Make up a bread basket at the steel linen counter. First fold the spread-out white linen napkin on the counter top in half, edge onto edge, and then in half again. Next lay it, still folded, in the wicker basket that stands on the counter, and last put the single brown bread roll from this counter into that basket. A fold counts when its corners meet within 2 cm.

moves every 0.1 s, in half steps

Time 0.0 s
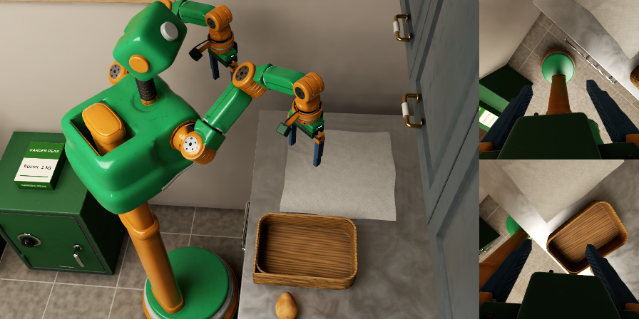C552 R530776466500600500562500421080e497739498 L479776531501600500563499422080e442735561

R496500500 L496500500
R496494500 L496494500
R496480500e502482498 L496480500e502482498
R496464500e502464500 L496464500e502464500
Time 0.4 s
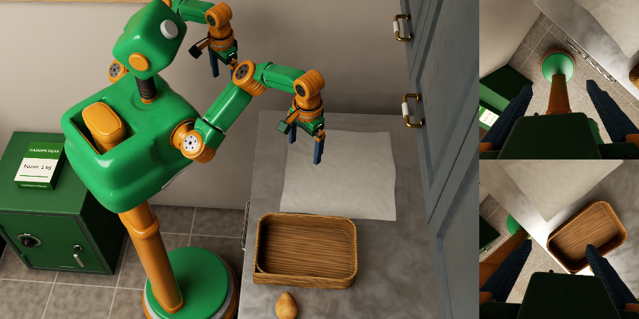C552 R530773466499600500562500421080e497737498 L479772531501600500563499422080e442733561

R496454500e500456500 L496456502e502456500
R496450502e500456498 L496452502e500458498
R496456502e502460498 L496456502e502460498
R496468500e502464504 L496470500e502464504
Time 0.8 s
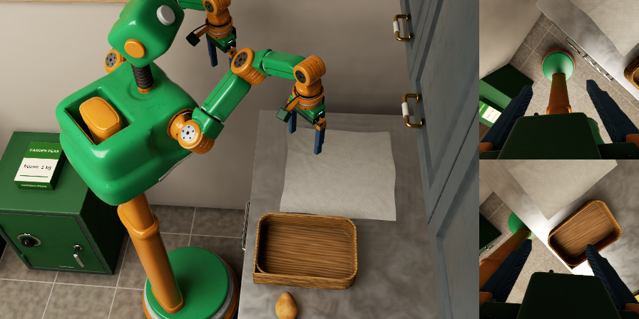C552 R530763466500600500562500421080e497727498 L479762531501600500563499422080e442723561

R498486500 L498486500e502480504
hold
hold
hold
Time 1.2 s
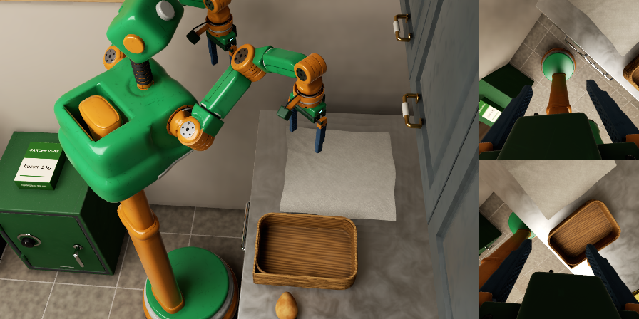C552 R530762466499600500562500421080e497725498 L480762531501600500563499422080e442721561

hold
L494500500
R496498498
R496500492496500500500
R497506484492500502500
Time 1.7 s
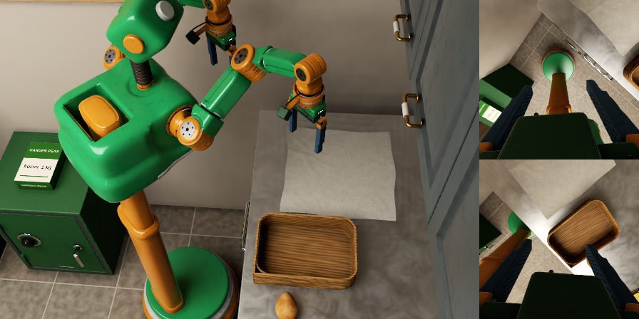C552 R530762466500600499562500421080e497725498 L479762531501600500563499422080e442721561

R495508476490500502500e514516499
R494508464486500503500e518522499
R492510454480498505500e520526499
R491510443476498507500e520532499
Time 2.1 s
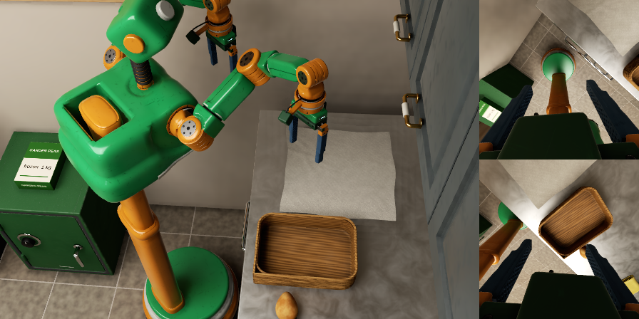C552 R529764457497599488562492422080e501729498 L479762531501600500563499422080e442721561

R487508437470498509500e524538497
R481502429465496510500e524544497
R476494423461494514500e526548493
R472484419455494520500e526554491
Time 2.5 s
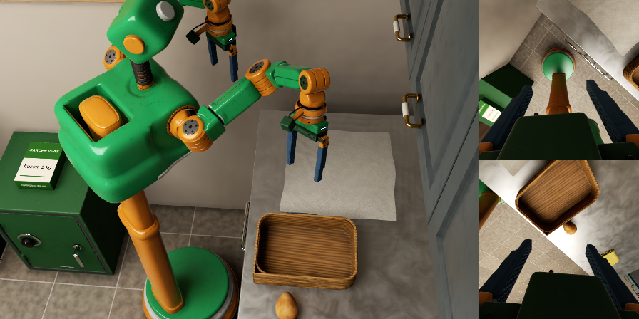C552 R526765442490593464566479428080e506738497 L479761531501600500563499422080e442721561

R468470416451492524500e525560489
R464454418447490530500e525566483
R459438426442490535500e521572481
R459418440438492543500e517574479
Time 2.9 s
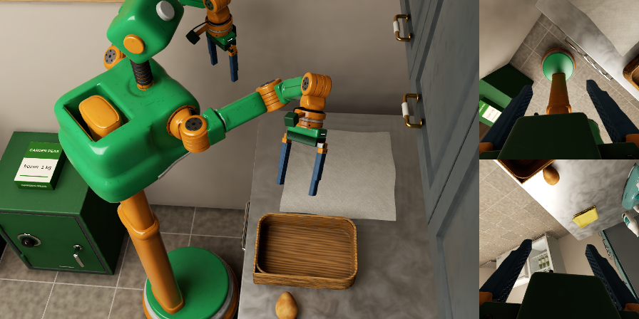C552 R521757426478572434574469441080e511751494 L479761531501600500563499422080e442721561

R462400458434492551500e511578472
R471384483431492557500e506582466
R481374511427496563500e500584458
R494370544425502569500e494582450
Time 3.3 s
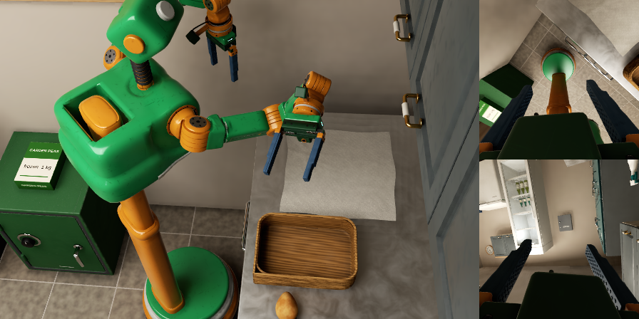C552 R514734420464519409589477460080e513768487 L479761531501600500563499422080e442721561

R508374580423506572500e487578445
R524388621416510576500e479578439
R541416658412518578500e471572431
R551454689408524576500e465560426
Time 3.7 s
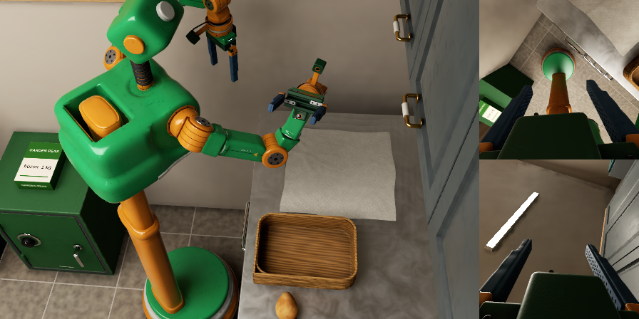C552 R520707446472437427591508458080e508785474 L479761531501600500563499422080e442721561

R556502711405528572500e460552422
R553558727397530565500e456542418
R543616730389530559500e452528416
R521680727380528550500e450514414
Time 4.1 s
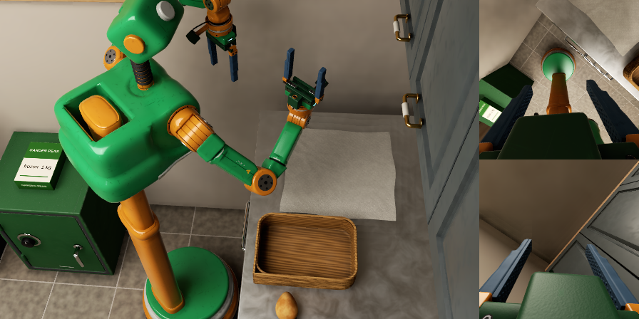C552 R530715489502401486575511435080e499795457 L479762531501600500563499422080e442721561

R487758732354524537500e456494410
R456818714331514518500e476472417
R459810648338498504500e503456442
R492758580363490508500e522452467
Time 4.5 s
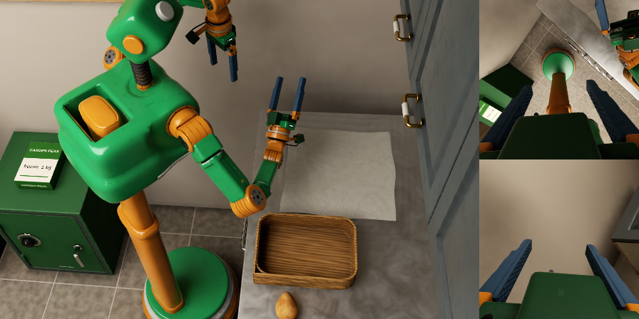C552 R525781537525455586567444451080e493791442 L479761531501600500563499422080e442721561

R533694532395494523500
R558636505420506546500
R564586493441518567500
R553546490462528584500e529472511
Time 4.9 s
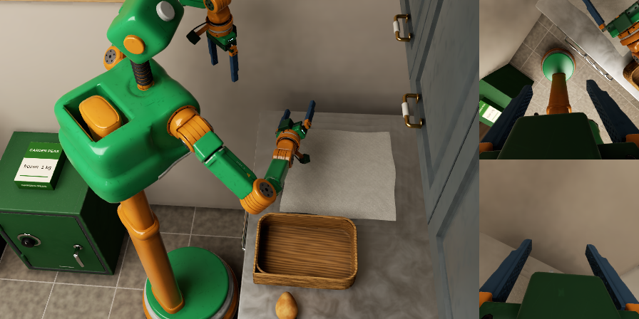C552 R536814541529521593585450485080e499783441 L480762531501600500563499422080e442721561

R534518492476538595500e527476517
R512500493482542595500e527476519
R491494488482540591500e527474519
R471496481478536583500e525472519
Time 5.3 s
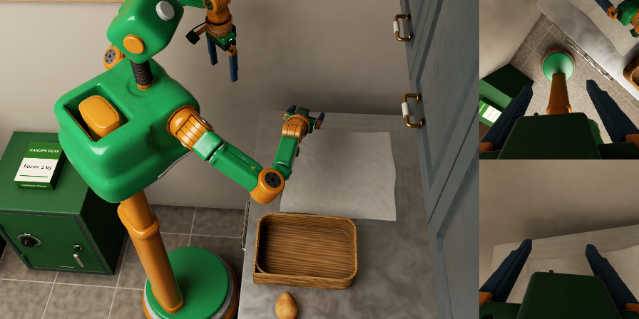C552 R541816539527553580594505465080e505778445 L479762531501600500563499422080e442721561

R461500468471530569500e523470519
R460504454462522552500e521468515
R463508442456514536500e519466513
R469510434455504522500e517466515
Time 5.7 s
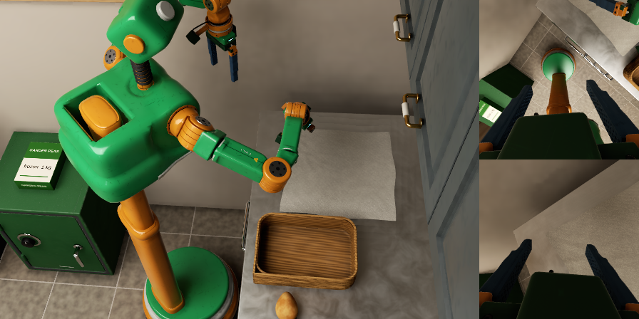C552 R533816528510583555572532438080e510770448 L479762531501600500563499422080e442721561

R477510433457498514500e513470513
R483506429459496512500e510472508
R487502427461496510500e508474506
R487498431464496508500e508476508
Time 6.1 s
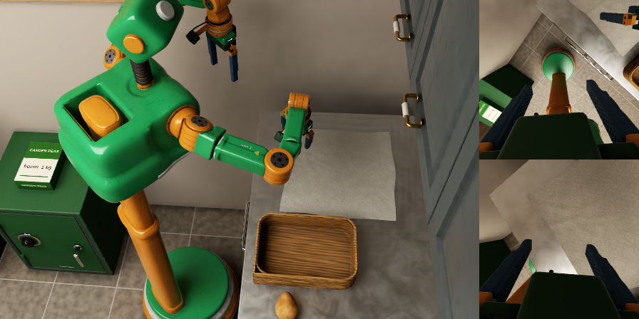C552 R529818513502596527570518431080e511764448 L479762531501600500563499422080e442721561

R489494435468496508500e506478506
R489490439472498507500e504474502
R489488445474500507500e504480504
R490486453478500507500e504488506
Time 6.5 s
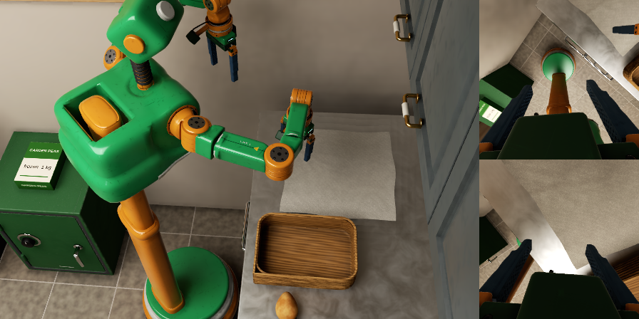C552 R528816499496600506570507429080e512759448 L479762531501600500563499422080e442721561

R490486459480498505500e504486504
R492490466484498505500e502488502
R493492474488500505500e502492502
R493492482490500504500
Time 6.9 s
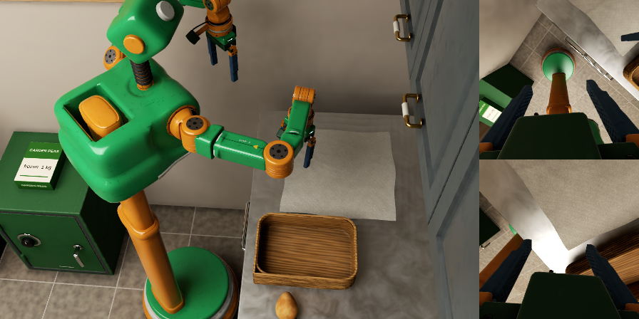C552 R527813492492600495570502429080e512756448 L479761531501600500563499422080e442721561

R494494490
hold
hold
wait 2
R496500500
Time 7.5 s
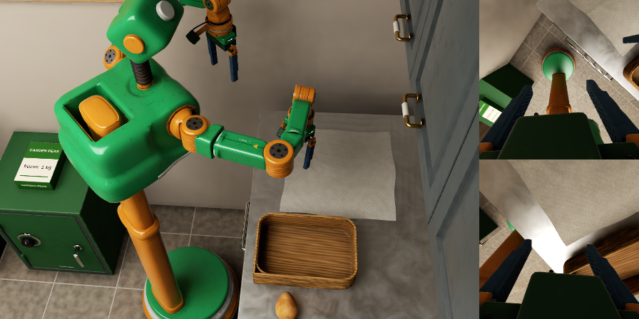C552 R526812490492599491570500429080e512756448 L479761531501600500563499422080e442721561

R494498500
hold
hold
R496502500498500500460 L500506502500502498460
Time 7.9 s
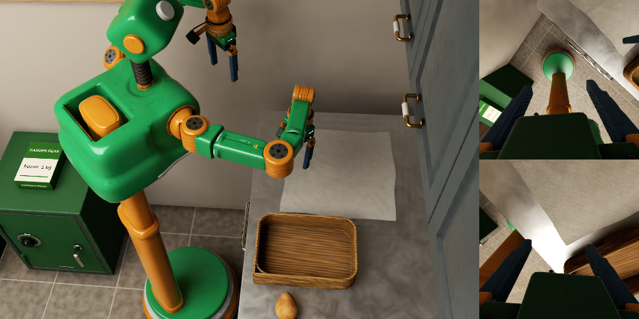C552 R526812490492599491570500429080e512756448 L480762531501600500562499422080e442721561

R492512492498500502460 L520538509504506492460
R491524484498500502460 L541570516507512484460
R491528482498500502480 L551584518509514480480
R489528479 L551586518509514480500
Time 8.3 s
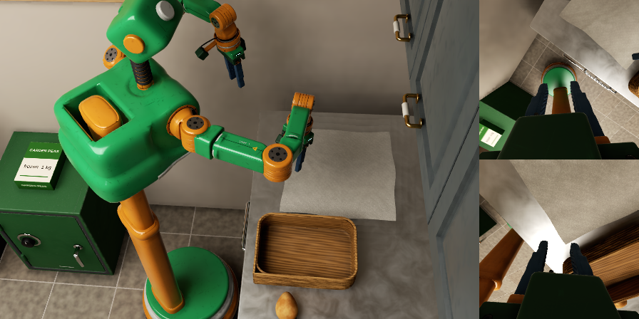C552 R525818486490599490570500429032e511757446 L489777535512599505556498417033e445726565

R489528479 L551584518509514478500
R489528479498500502500 L551584518509516478500
R487526479 L549584518509516478500e514538511
R489528479498500502500 L551586518507514478500e514538507
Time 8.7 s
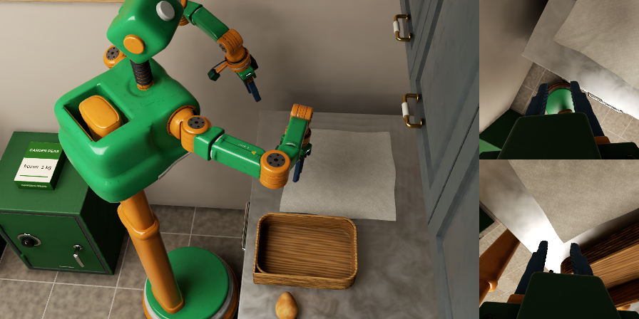C552 R523824482489599489570500429032e509759443 L501796539527596510545496411033e448735568

R489528479498502502500 L551584518507514478500
R491528482498502502500 L553584519509516478500
R489528481498500502500 L553584519509516478500
R489528479496500502500 L551586518509516478500
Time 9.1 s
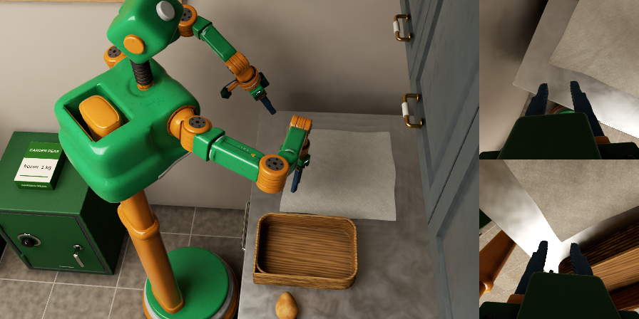C552 R521831477487598487570500428032e507760440 L514815543541590512535497406033e452746568

R489528479496500502500 L551586518509514478500
R489526479498500502500 L551584518509514478500
R489526479498500502500 L551582518509516478500e509564478
R489526481498500502500 L549576516509514478500e505572474
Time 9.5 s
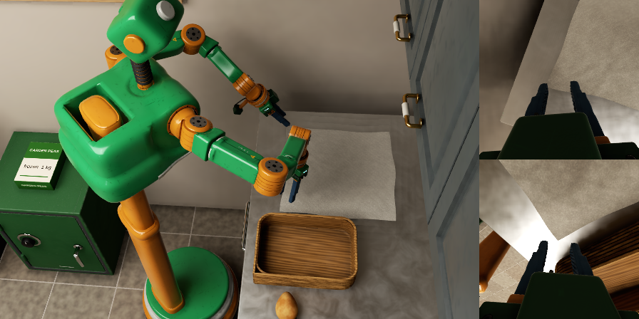C552 R519837473485598485570500429032e506761439 L526834547555582513524499403033e454760565

R492516490 L530546509505510486500
R496504496 L506516504502504494500
hold
hold
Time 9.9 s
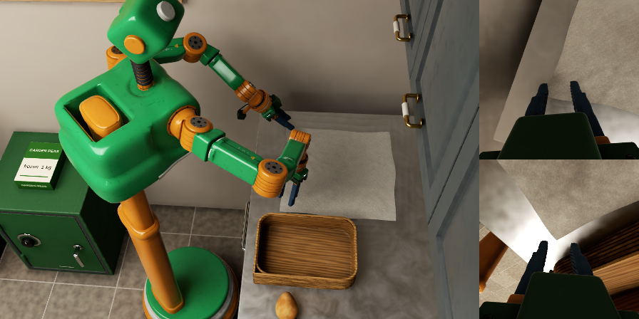C552 R519838472485598485570500429032e506762438 L529838548559580513521500402033e454766563

hold
hold
hold
hold
L494498502
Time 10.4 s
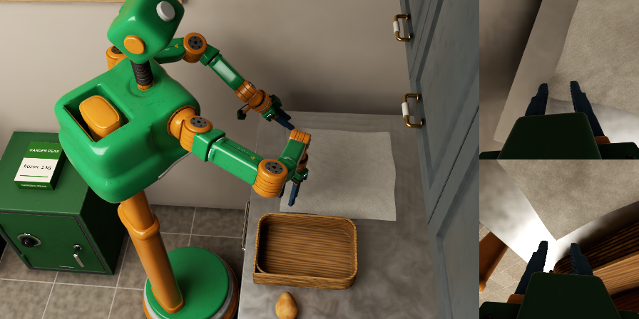C552 R519838472485598485570500429032e506762438 L529838548559580513521500402033e454766563

hold
L496498500
hold
R498514502 L498512502
R498540502 L502536504498500502500
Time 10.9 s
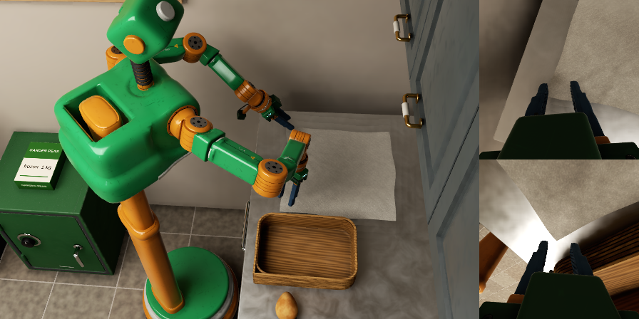C552 R519840472485598485570500429032e506762439 L529839548559580513521500402033e454767563

R498550500 L504548504e497546476
R498542500 L500540504
R496526502 L496526502
R496510500 L494510500
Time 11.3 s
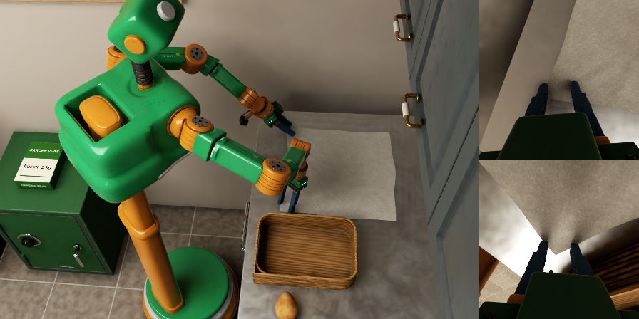C552 R519849472485598485570500429032e508765442 L530848549558580512521500402033e454774559

hold
L496506500500500502500
R500500502
hold
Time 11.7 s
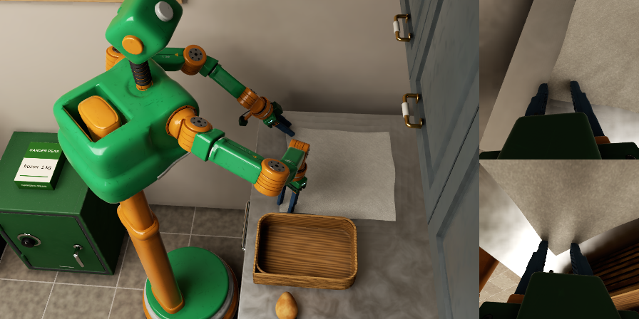C552 R519849472485598485570500429032e508765442 L529848549558580512521500402033e454775559

R500502502
R498504502
R498506500
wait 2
R498506500500500500492 L498506500500500502492
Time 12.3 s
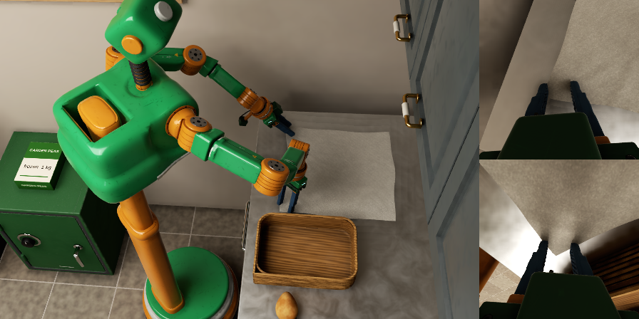C552 R519849472485598485570500429032e508765442 L529848549558580512521500402033e454775559

hold
R500506500500500500492 L498504502500500502492
hold
R498506500500500502493 L498504502500498500493
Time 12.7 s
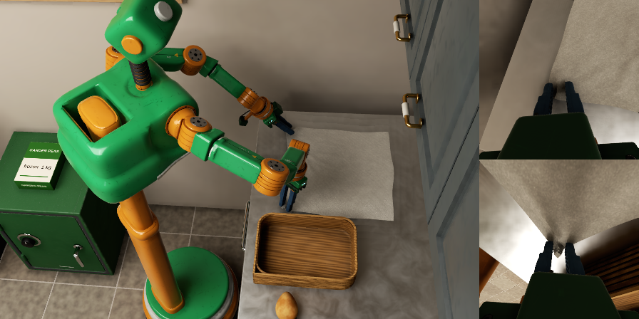C552 R519849472485598485570500428017e508765442 L529848549558581512521500402017e454775559

hold
R498506500498500500496 L498504502500500500496
hold
R498506500500498500497 L498504502500500502497
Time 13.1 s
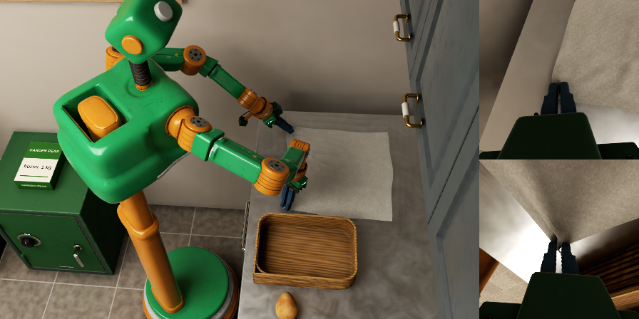C552 R519849472485598485570500428006e508766442 L529848549558580512521500402004e454775559

hold
R498506498500500500497
hold
R498506500 L498504502
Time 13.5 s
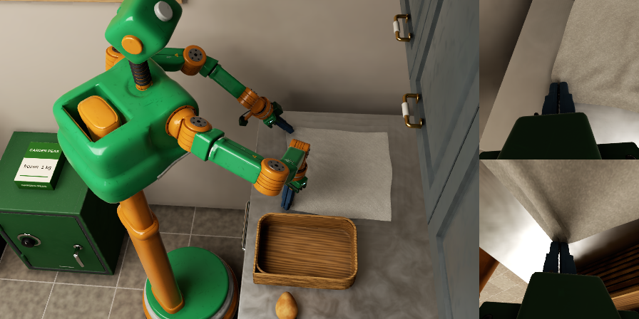C552 R519849472485598486570500429002e508765442 L529848549558581512521500402002e454775559

R498506502 L498504498
R498506504 L500504494
R498506506 L500504492
R500506506 L500504492
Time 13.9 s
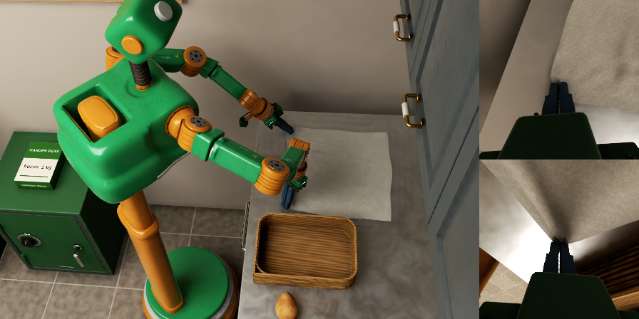C552 R519849473485598485570500429002e508766443 L530848547558581513521500402002e454775557

R500506506 L500504492
R500506506 L500504490
R500506506 L500504490e496512492
R500506506 L500504492
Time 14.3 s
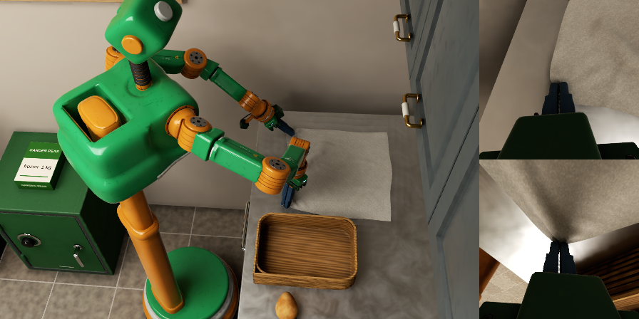C552 R519849474485598485570500429001e509766443 L530848545558581513521500402002e454776556

hold
L498504500
hold
hold
hold
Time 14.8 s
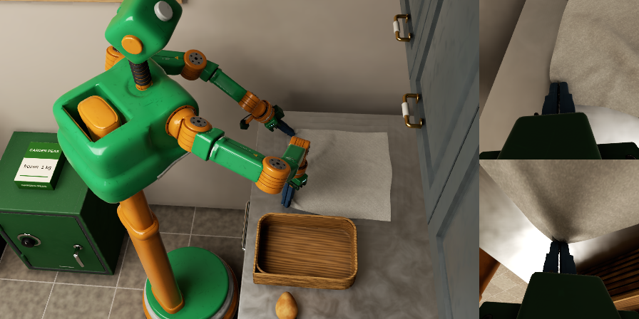C552 R519849474485598485570500429001e509766444 L530848545558581513521500402002e454776556

Re496510498
Re492516494
Re490522494
R496506500e490526496
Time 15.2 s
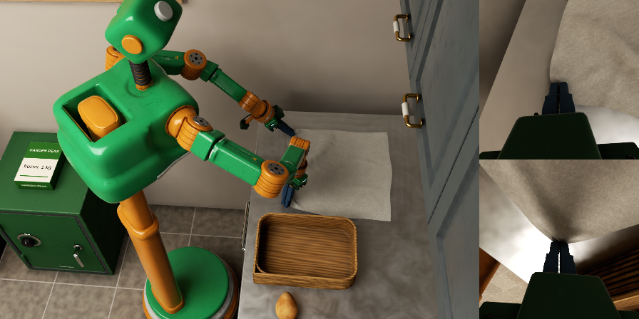C552 R519849475485598485570500429001e507769443 L530848545558581513521500402002e454776556

Re490524496
Re488526495
Re488528497
Re486530499
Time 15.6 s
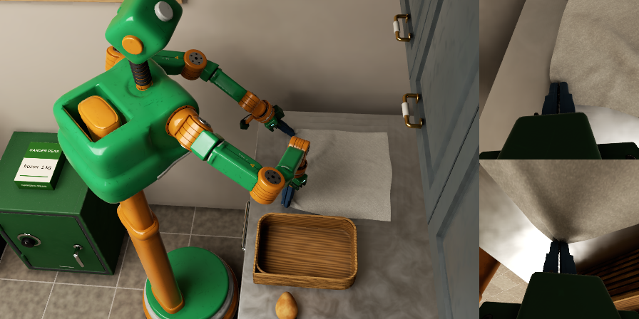C552 R519849475485598485570500429001e505774442 L530848545558581513521500402002e454776556

Re484532499
Re484534501
Re482536503
R492480500500498498500e484516493 L490480502498498504500
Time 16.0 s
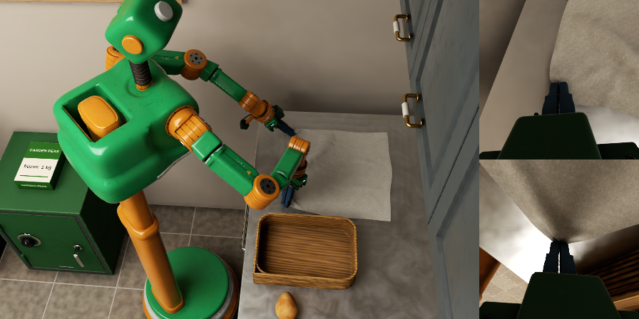C552 R519849475485598485570500429001e501781441 L530847545557581512521500402002e454776556

R486438501502496492500 L478440505496496510500
R482410503505496488500 L468410506493496512500
R476402503505496488500 L462400506493496512500
R474400503505494488500 L462402506493496514500
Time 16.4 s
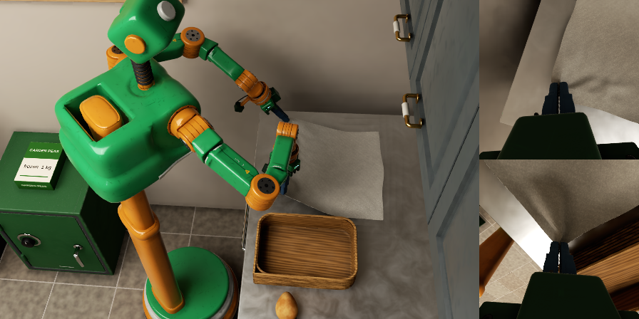C552 R516829475496599489572495431001e501771435 L524828546550586510524497403002e453764567

R476402503504494490500 L466404506493496514500e495434524
R480404503504494490500 L470404507493496514500
R482404503506494490500 L470406507495496514500
R480412503506496490500 L470414507495496512500
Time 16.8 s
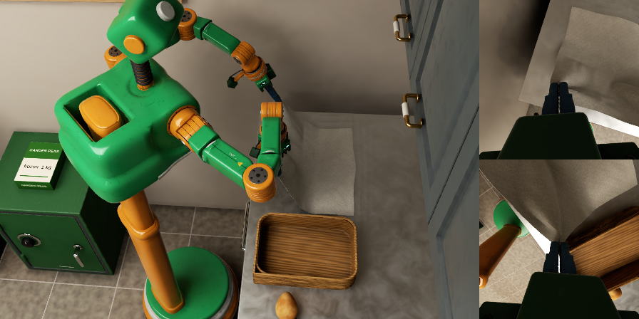C552 R513810476505600493575492434001e500756431 L519810547543590508527495404002e451751571

R480422501504498492500e492478496 L472422505496496510500
R484432501502496492500e490464496 L474430505496496510500
R484424501502494490500e476430493 L474424505495496512500
R480412505504494490500 L472412505493496512500
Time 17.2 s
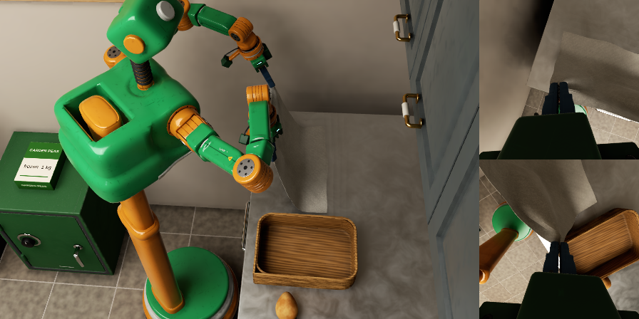C552 R509791477514599497576487436001e496744430 L513790548534594505531494405002e449742572

R478404507507494488500 L468406506493496512500
R478402505507494488500 L466404506493496512500
R478404505507494488500 L466404506495494512500
R480406505505494488500 L468404504495494512500
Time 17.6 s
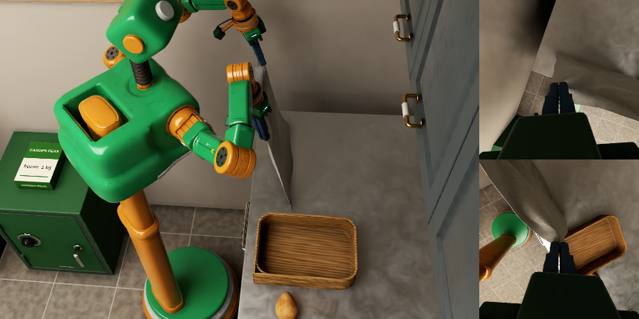C552 R505769478523597502577483439001e487731429 L506769550526597501534492407002e447732568

R486432503502496492500 L476432503496498510500
R492474502 L488474501
hold
hold
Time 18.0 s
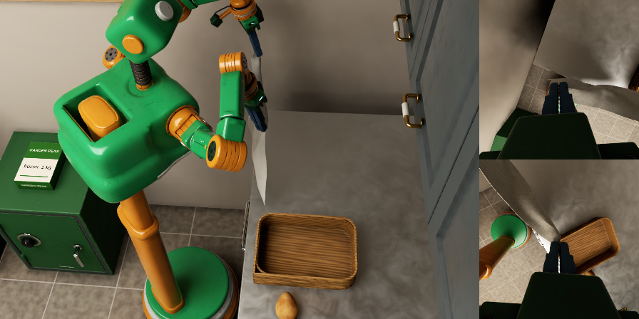C552 R504763478525597503577482439001e483726430 L504763550522597499535491407002e447728563

L496500500
R494498500500500498500
R494498500
hold
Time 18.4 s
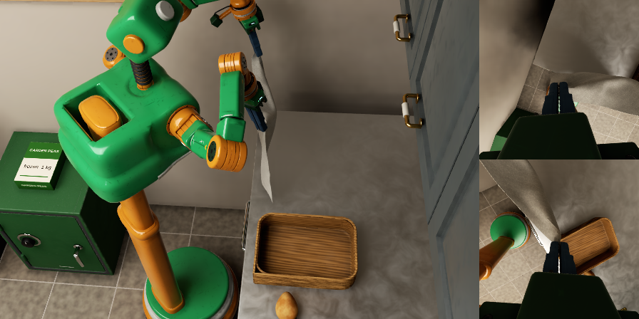C552 R504763478526597503577482439001e483726430 L504763550522597499535491407002e447728563

hold
hold
hold
hold
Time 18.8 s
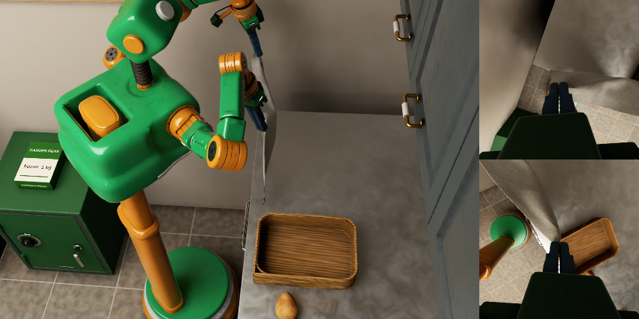C552 R504763478525597503577482439001e483726430 L504763550522597499535491407002e447728563

hold
hold
hold
hold
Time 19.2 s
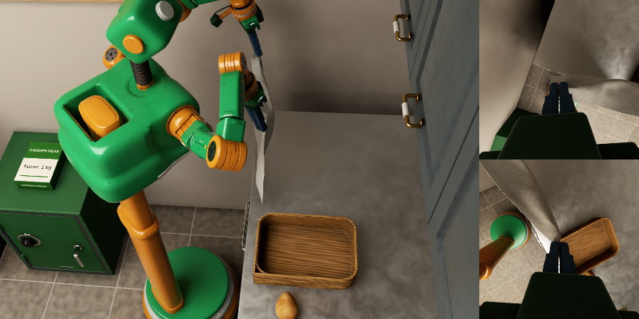C552 R504763478526597503577482439001e483726430 L504763550522597499535491407002e447728563

hold
hold
hold
hold
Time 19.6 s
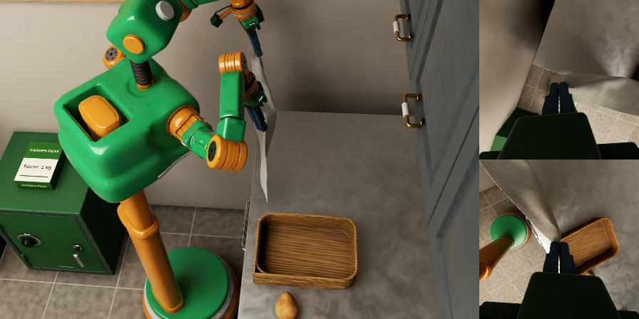C552 R504763478526597503577482439001e483726430 L504763550522597499535491407002e447728563

hold
hold
hold
hold
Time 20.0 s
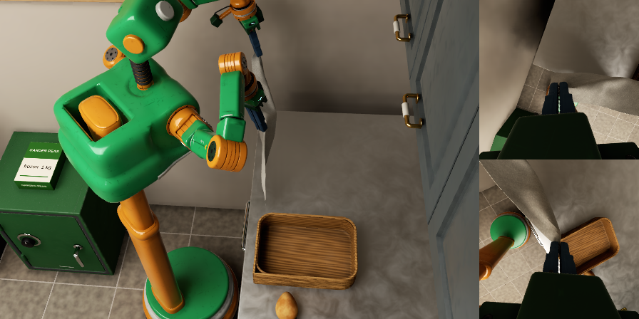C552 R504763478526597503577482439001e483726430 L504763550522597499535491407002e447728563

hold
hold
hold
hold
